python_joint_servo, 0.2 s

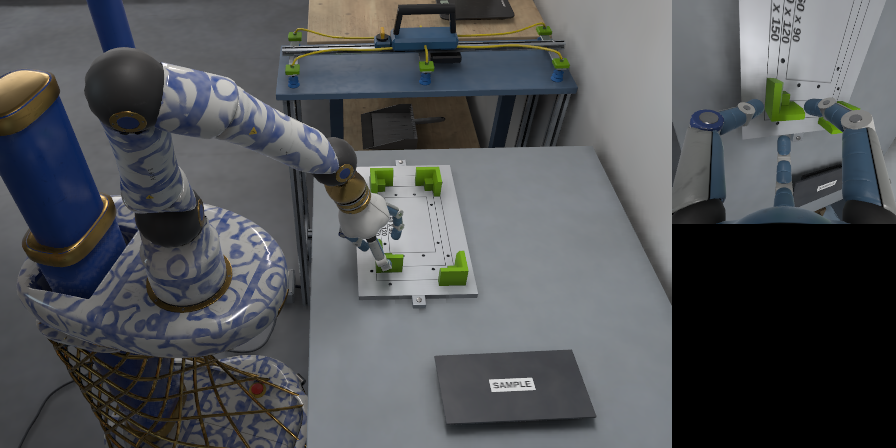R joints 71 21 94 139 -34 25 53, 398 125 63, 28 23 -93, 96 -12 26, 53, tips 0 -35 147, 30 17 147, -30 17 147. Torso joints 494. Base. Camera 541 -614 884, -21 67 -71, 96 28 -2
arm.servo_j([1.241, 0.364, 1.641, 2.427, -0.585, 0.441, 0.919])
arm.gripper.move(0.053)
arm.move_thumb(0.000, -0.035, 0.147)
arm.move_index(0.030, 0.017, 0.147)
arm.move_middle(-0.030, 0.017, 0.147)
torso.move(0.494)
base.move(0.000, 0.000, 0.000)

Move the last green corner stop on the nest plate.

arm.servo_j([1.031, 0.383, 1.471, 2.229, -0.542, 0.624, 0.971])
arm.gripper.move(0.055)
arm.move_index(0.031, 0.018, 0.147)
arm.move_middle(-0.031, 0.018, 0.147)
